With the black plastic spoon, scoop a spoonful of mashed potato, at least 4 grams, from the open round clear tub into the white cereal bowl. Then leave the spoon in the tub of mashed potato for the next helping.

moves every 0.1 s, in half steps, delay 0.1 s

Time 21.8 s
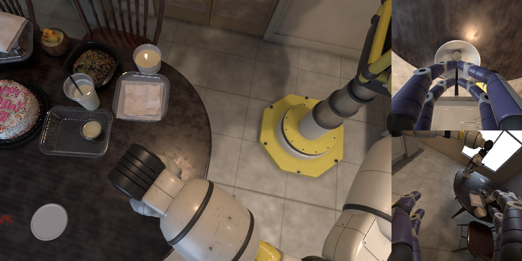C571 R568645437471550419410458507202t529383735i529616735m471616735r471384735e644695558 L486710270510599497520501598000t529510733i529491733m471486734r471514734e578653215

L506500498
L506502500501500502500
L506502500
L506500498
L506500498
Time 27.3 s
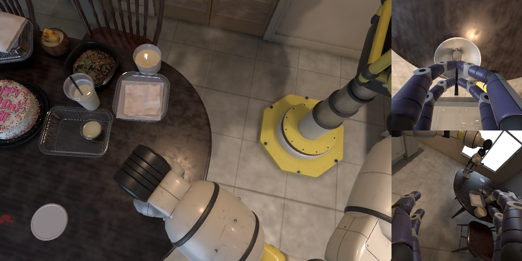C571 R568645437471550419410457506202t529383735i529616735m471616735r471384735e644695558 L488710269509600497520501598000t529510733i529491733m471486734r471514734e580653213

L506500498
L506500498
L504500499
L504500499501500502500
L506500500
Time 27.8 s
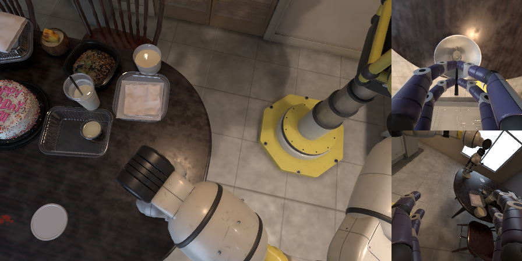C571 R568645437471550419410458506202t529383735i529616735m471616735r471384735e644695558 L489710269509600497520501598000t529510733i529491733m471486734r471514734e581653212

L508500499
L506500500
L506500498
L506500498
L506502498
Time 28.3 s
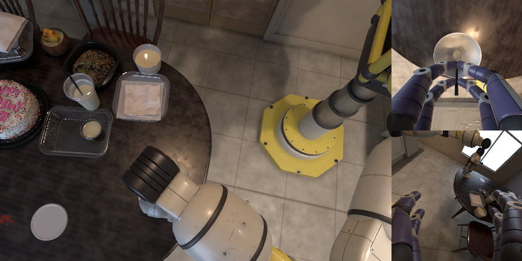C571 R569645437471550419410457506202t529383735i529616735m471616735r471384735e644695558 L491710269508600497520501598000t529510733i529491733m471486734r471514734e583654211

L504502499
L504500499501500502500
L506500500
L508500499
L506500498
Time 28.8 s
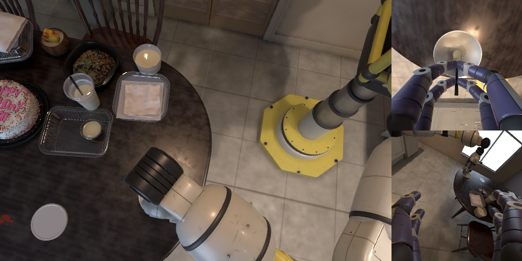C571 R569645437471550419410457506202t529383735i529616735m471616735r471384735e644695558 L493710269507600498520501598000t529510733i529491733m471486734r471514734e585654210

L504500499
L504498499
L504500501
L506500500
L506500498
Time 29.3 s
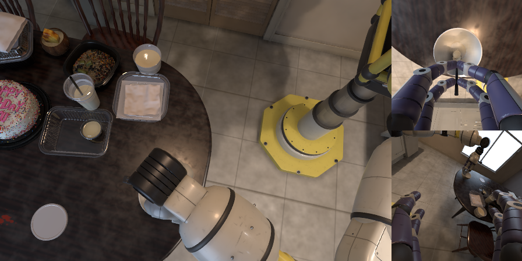C571 R568645437471550419410457506202t529383735i529616735m471616735r471384735e644695558 L494710268507600498520501598000t529510733i529491733m471486734r471514734e586654209

L506498498
hold
L504498501
L506496498
L506492498
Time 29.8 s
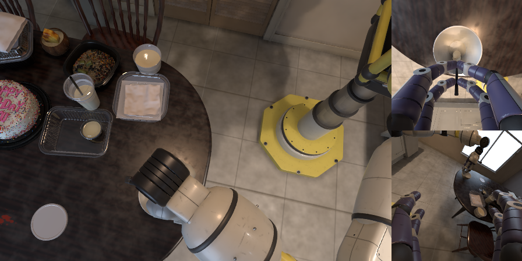C571 R568645437471550419410458506202t529383735i529616735m471616735r471384735e644695558 L495710268507600498520501598000t529510733i529491733m471486734r471514734e586654208

L504488499
L504488499
L504490499
L504492499
hold
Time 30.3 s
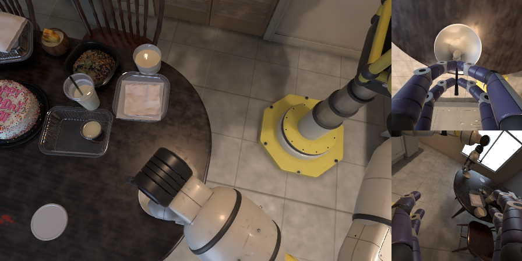C571 R569645437471550419410457506202t529383735i529616735m471616735r471384735e644695558 L496707268507600498520501598000t529510733i529491733m471486734r471514734e587653208

hold
hold
hold
hold
hold
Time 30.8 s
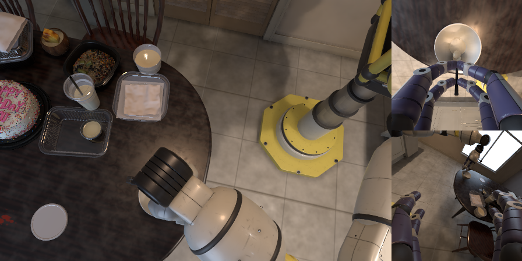C571 R568645437471550419410457506202t529383735i529616735m471616735r471384735e644695558 L497707268507600498520501598000t529510733i529491733m471486734r471514734e587653208

hold
hold
hold
hold
hold
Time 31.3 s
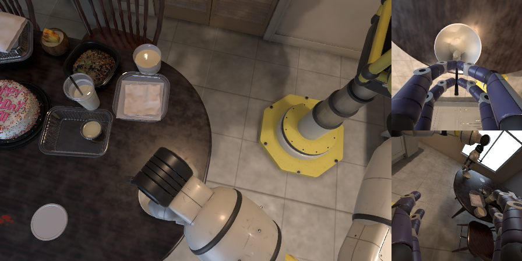C571 R568645437471550419410457506202t529383735i529616735m471616735r471384735e644695558 L497707268507600498520501598000t529510733i529491733m471486734r471514734e587653208

L498498501
L486488503499500498500
L474476505
L463470509500500494500
L459472511498500490500e444486546
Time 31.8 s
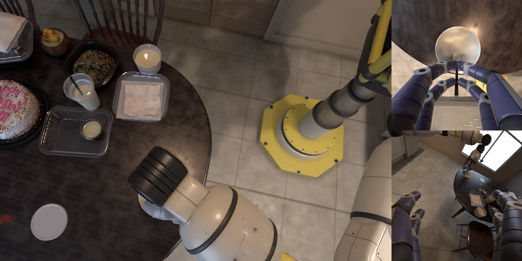C571 R569645437471550419410457506202t529383735i529616735m471616735r471384735e643695558 L492702269509600498520500598000t529510733i529491733m471486734r471514734e581653212

L459484511496500489500e441480549
L463496509493500488500e449480546
L469504507493500488500e454470544
L478518504495500491500e475472526
L490534502e496488506
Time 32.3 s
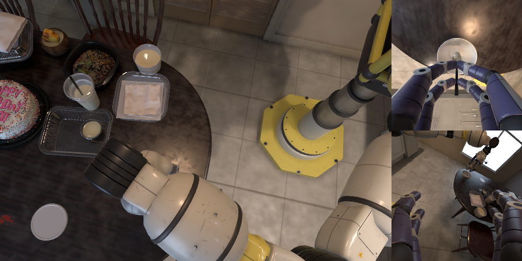C571 R568645437471550419410458506202t529383735i529616735m471616735r471384735e644695558 L484701270521598496520499598000t529510733i529491733m471486734r471514734e569646223

L500542500e506502494
L500540500
L500524500
hold
hold
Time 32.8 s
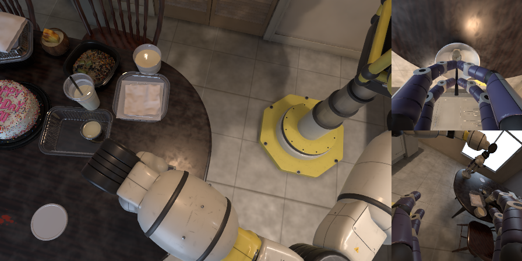C571 R569645437471550419410457506202t529383735i529616735m471616735r471384735e644695558 L483709270521598495520501598000t529510733i529491733m471486734r471514734e570647223

hold
hold
hold
hold
hold
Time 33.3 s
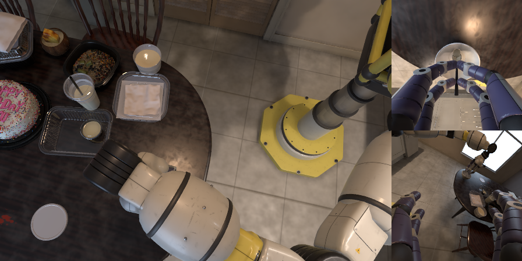C571 R568645437471550419410457506202t529383735i529616735m471616735r471384735e644695558 L483709270520598495520501598000t529510733i529491733m471486734r471514734e570647222

hold
L502500499
L504500499
L506500498
L506500500
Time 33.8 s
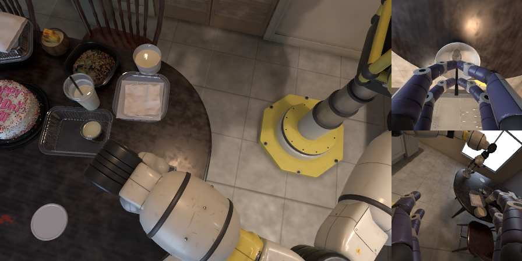C571 R568645437471550419410457506202t529383735i529616735m471616735r471384735e644695558 L484709270520598495520501598000t529510733i529491733m471486734r471514734e570647222

L506500500501500502500
L506500500
L506500498
L506500498
L506500498
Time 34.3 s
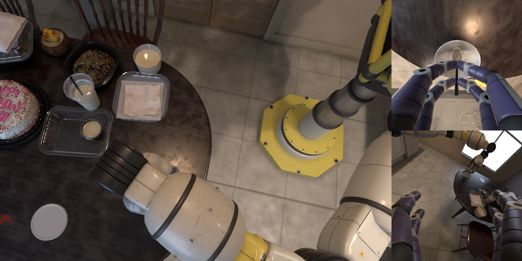C571 R568645437471550419410458507202t529383735i529616735m471616735r471384735e644695558 L485709270519598495520501598000t529510733i529491733m471486734r471514734e572648220

L506500498
L506500500501500502500
L506500500
L506500498
L506500498
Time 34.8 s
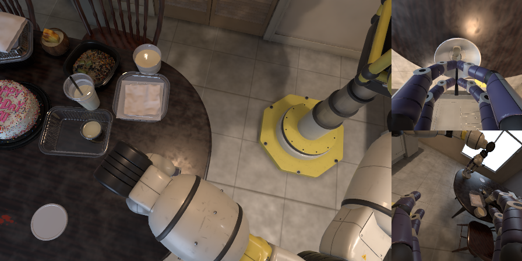C571 R569645437471550419410457506202t529383735i529616735m471616735r471384735e644695558 L487709270518598495520501598000t529510733i529491733m471486734r471514734e574648218

L506500500
L506500500501500502500
L506500498
L508502497501500502500
L506502498
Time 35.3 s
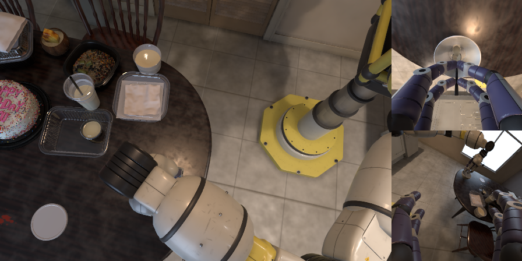C571 R569645437471550419410457506202t529383735i529616735m471616735r471384735e644695558 L489709269517598496520501598000t529510733i529491733m471486734r471514734e576649217

L506500500
L506500500501500502500
L506500498
L508500497
L506500498
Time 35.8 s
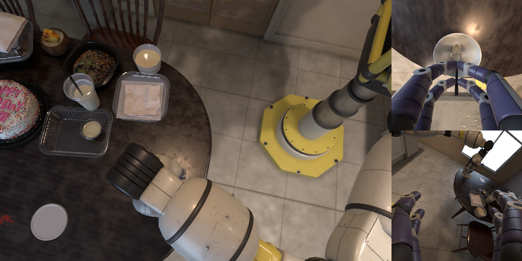C571 R569645437471550419410457506202t529383735i529616735m471616735r471384735e644695558 L490709269515599496520501598000t529510733i529491733m471486734r471514734e578649215

L508500497501500502500
L508500497
L508500499
L506500500
L506500500501500502500
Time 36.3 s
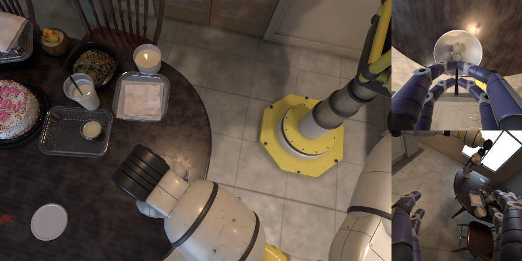C571 R568645437471550419410458506202t529383735i529616735m471616735r471384735e644695558 L492709269514599496520501598000t529510733i529491733m471486734r471514734e580649213

L508500497
L508500497
L506500498503500501500
L506498500
L508496499501500502500
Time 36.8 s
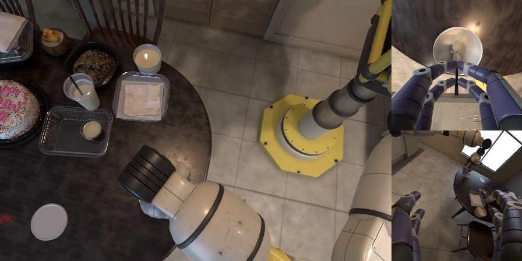C571 R569645437471550419410457506202t529383735i529616735m471616735r471384735e644695558 L494709268512599497520500598000t529510733i529491733m471486734r471514734e583650211

L508492499501500504500
L508490497501500504500
L508488497
L506492500501500502500
L504494501
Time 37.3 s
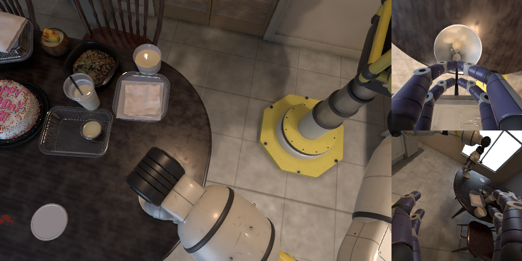C571 R568645437471550419410458507202t529383735i529616735m471616735r471384735e644695558 L496707268509600498520500598000t529510733i529491733m471486734r471514734e585650209

hold
L500498500500500500500
hold
hold
hold
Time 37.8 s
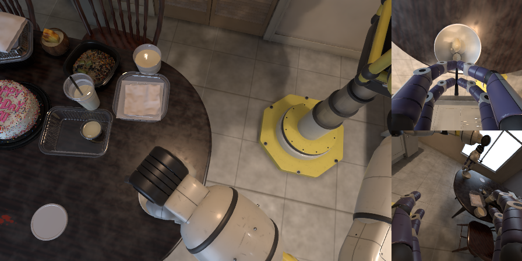C571 R569645437471550419410457506202t529383735i529616735m471616735r471384735e644695558 L496706268509600498520501598000t529510733i529491733m471486734r471514734e586650209

L504498499502500506500
L511496496504500516500
L521492494506500528500
L526488495507500538500
L525488493510500545500
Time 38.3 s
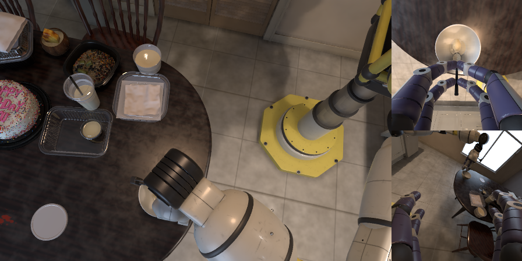C571 R568645437471550419410458507202t529383735i529616735m471616735r471384735e644695558 L498705267495600500520502598000t529510733i529491733m471486734r471514734e599653201

L523490494513500546500
Re501498502 L519490495515500546500e629542451
L514490497514502544500
L515488499514502544500
L517488500511502543500
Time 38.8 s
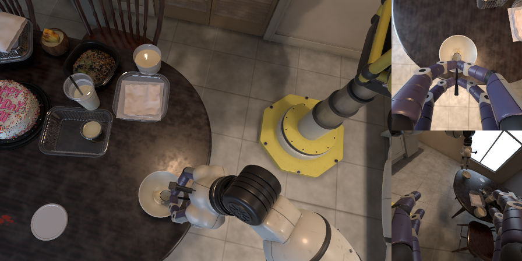C571 R569645437471550419410457507202t529383735i529616735m471616735r471384735e644695558 L501702267455589507519502598000t529510733i529491733m471486734r471514734e630662189

L514484516511502536500
L507480538510502526500
L494480572e481502501
L487480598e418484515
L481482611501500496500e385468523
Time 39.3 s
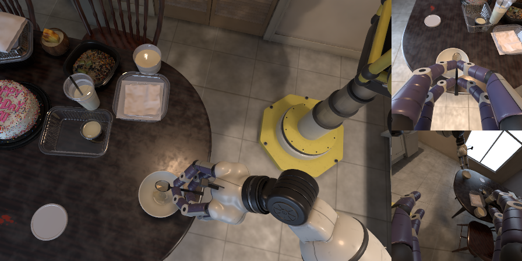C571 R569645437471550419410458506202t529383735i529616735m471616735r471384735e644695558 L501697277436575513519500598000t529510733i529491733m471486734r471514734e634665188

L479478618500500494500e366456536
L482486619498502490500
L476484621497502492500
L479486618499502492500
L480486620499502492500
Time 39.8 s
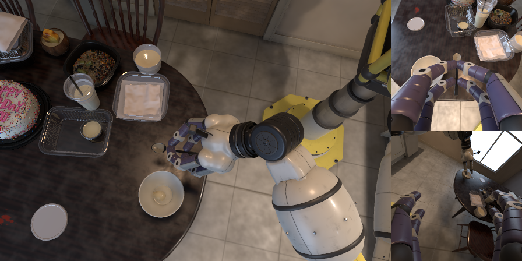C571 R568645437471550419410458506202t529383735i529616735m471616735r471384735e644695558 L496692308440579511519500598000t529510733i529491733m471486734r471514734e599653201

L478490616499500492500
L479494618500500494500
L479496618498502494500e397458586
L481496618498502494500
L481498618500502494500
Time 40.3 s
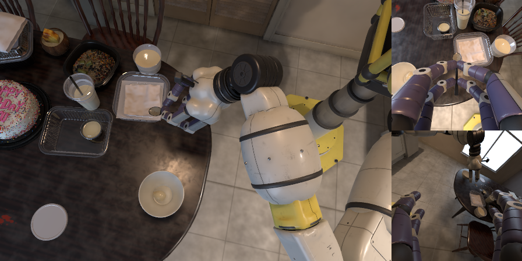C571 R568645437471550419410458506202t529383735i529616735m471616735r471384735e643695558 L491691339446584510519501598000t529510733i529491733m471486734r471514734e569642224

L482502619500502494500
L479506618500502494500e425474599
L480506620501502496500e432472606
L480508620501500496500
L482508615501500496500
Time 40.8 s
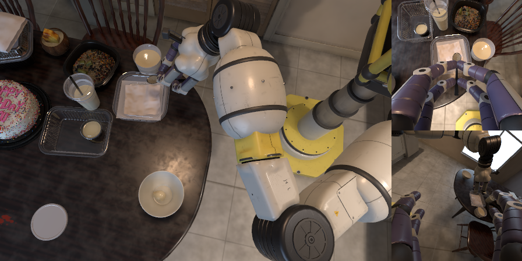C571 R568645437471550419410458506202t529383735i529616735m471616735r471384735e643695558 L486692371453588508519501598000t529510733i529491733m471486734r471514734e548635253

L482510609501502496500
L482508602501502497500
L486506579504502499500
L491504552504502499500e487494541
L495502521
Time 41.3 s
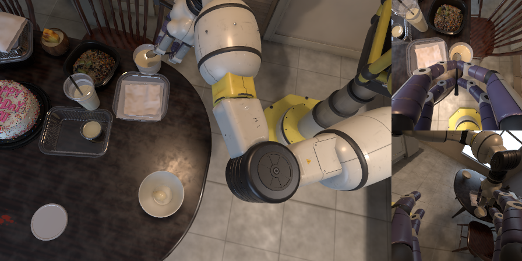C571 R568645437471550419410458506202t529383735i529616735m471616735r471384735e644695558 L483694397458591507519501598000t529510733i529491733m471486734r471514734e539633277

hold
hold
hold
L499500498501500502500
hold
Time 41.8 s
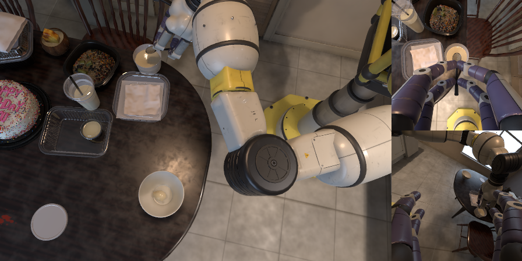C571 R569645437471550419410458506202t529383735i529616735m471616735r471384735e644695558 L482694399457590508520500598000t529510733i529491733m471486734r471514734e539632277

hold
L496502499500500494500
L490508502497500486500
L480516503496500476500
L472522506493500469500
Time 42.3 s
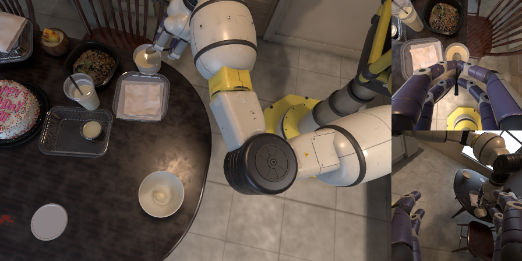C571 R569645437471550419410458506202t529383735i529616735m471616735r471384735e644695558 L480697399466594507520500598000t529510733i529491733m471486734r471514734e538633280

L469524507493500464500
L469528507492500467500
L472530504494500477500
L476532504496498489500
L482532504
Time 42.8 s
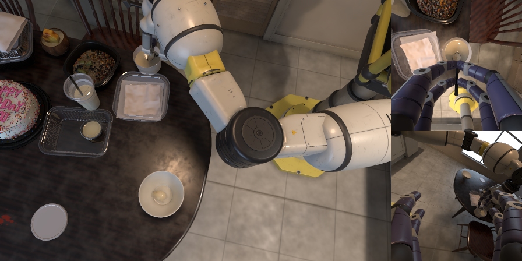C571 R568645437471550419410458506202t529383735i529616735m471616735r471384735e644695558 L474704400493600501520500598000t529510733i529491733m471486734r471514734e534637295

L484534504500500506500
L484530504501500508500
L484524502
L486518503501500504500
L488512502
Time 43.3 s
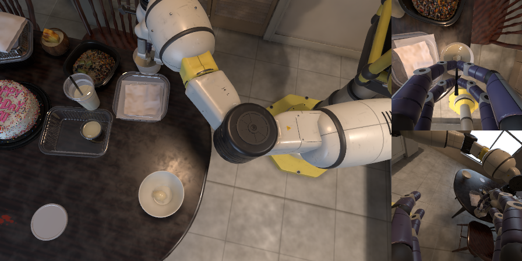C571 R568645437471550419410458506202t529383735i529616735m471616735r471384735e644695558 L470711401490600501520501598000t529510733i529491733m471486734r471514734e534640297

hold
L498498501500500500500
hold
L500500500
hold
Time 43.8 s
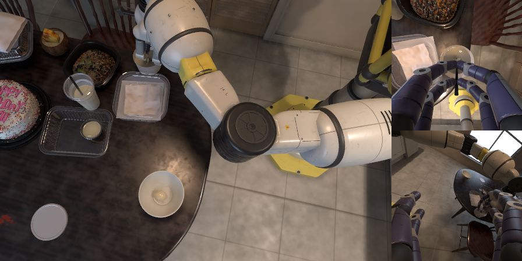C571 R568645437471550419410458506202t529383735i529616735m471616735r471384735e644695558 L469712401490600501520501598000t529510733i529491733m471486734r471514734e533640297

Lt500478488i500534480m500538479r500462479
Lt500497495i500511491m500516490r500485490
Lt500524501i500479500m500484499r500517499
Lt500535502i500466502m500468501r500532501
Li500463504m500464502r500536502
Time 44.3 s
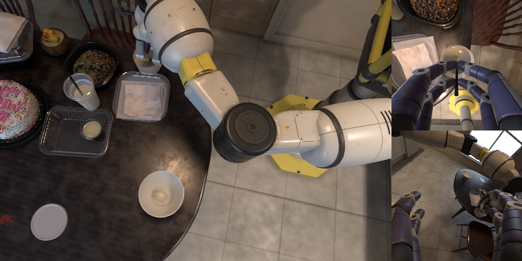C571 R568645437471550419410457506202t529383735i529616735m471616735r471384735e644695558 L469712401490599501520500598028t529530733i529476732m471474733r471526733e533640297

Lt500517502m500477502r500523502
Lt500505500i500490501m500492500r500507500
Lt500502500m500501500
Lm500501500
Lr500499500
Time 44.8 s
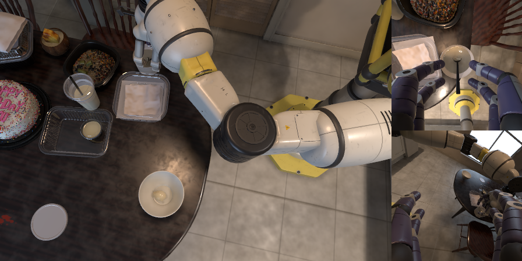C571 R568645437471550419410457506202t529383735i529616735m471616735r471384735e644695558 L469712401490599501520500598068t529547735i529453735m471452735r471548734e533640297

hold
hold
hold
hold
L498498501
